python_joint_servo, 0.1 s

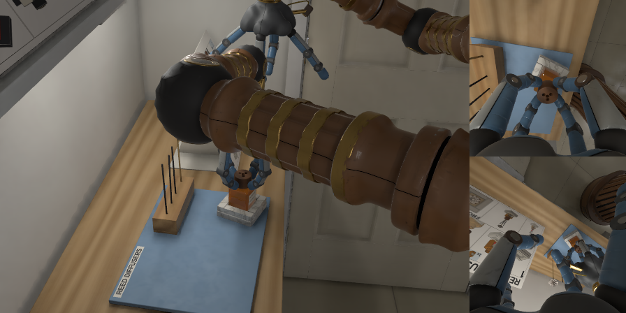R joints 76 72 -68 109 79 -116 -63, 579 -522 295, 0 0 -100, 0 100 0, 30, tips 0 -25 179, 146 0 158, 0 24 178, -146 0 158. L joints -16 88 -105 72 -87 75 -29, 563 -319 111, 0 0 -100, -44 -90 0, 37, tips 0 28 178, 28 -1 179, -1 -29 178, -28 0 179. Torso joints 402. Camera 269 619 787, 27 -80 -53, -94 -33 2
right.servo_j([1.328, 1.264, -1.188, 1.899, 1.377, -2.020, -1.105])
right.gripper.move(0.030)
right.move_thumb(0.000, -0.025, 0.179)
right.move_index(0.146, 0.000, 0.158)
right.move_middle(0.000, 0.024, 0.178)
right.move_ring(-0.146, 0.000, 0.158)
left.servo_j([-0.272, 1.533, -1.834, 1.253, -1.526, 1.307, -0.500])
left.gripper.move(0.037)
left.move_thumb(0.000, 0.028, 0.178)
left.move_index(0.028, -0.001, 0.179)
left.move_middle(-0.001, -0.029, 0.178)
left.move_ring(-0.028, 0.000, 0.179)
torso.move(0.402)

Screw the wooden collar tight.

right.move_thumb(0.000, -0.025, 0.178)
right.move_middle(0.000, 0.025, 0.178)
left.servo_j([-0.274, 1.530, -1.834, 1.248, -1.526, 1.307, -0.543])
left.gripper.move(0.022)
left.move_thumb(0.000, 0.022, 0.177)
left.move_index(0.019, -0.001, 0.175)
left.move_middle(0.000, -0.021, 0.175)
left.move_ring(-0.018, -0.001, 0.175)
